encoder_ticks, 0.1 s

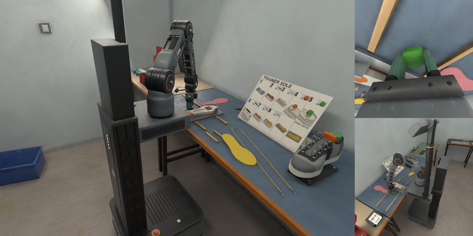R joints -33 42 117 0 21 77, 388 214 24, 0 0 -100, 69 73 0, 43. Torso joints 519. Base. Camera -367 -874 599, 46 76 -45, 86 -51 1
1671,2524,3376,2047,2292,2919,43,519,0,0,2048

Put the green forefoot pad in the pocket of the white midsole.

1671,2517,3379,2047,2297,2919,33,520,0,0,2048
